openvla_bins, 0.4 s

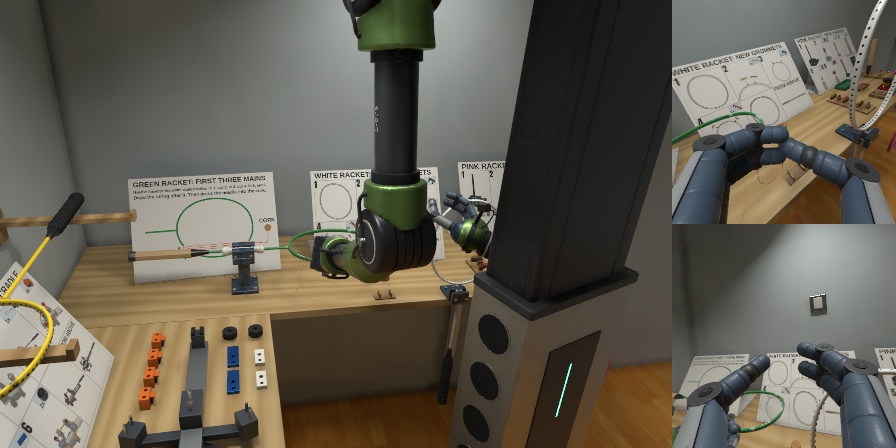R 252 -52 1206, -43 -63 64, 89 -17 43, 29, tips 0 -24 145, 12 22 146, -12 22 146. L 120 65 1296, 34 -15 93, 86 45 -24, 0, tips 0 5 128, 12 -5 130, -12 -4 130. Base. Camera 1561, 3 -91 -42

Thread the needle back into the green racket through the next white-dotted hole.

128 128 128 128 128 128 58 128 128 128 128 128 128 128 128 128 125 113 133 117 114 206 0 128 128 128 128 128 128 128 128 128 128 128 128
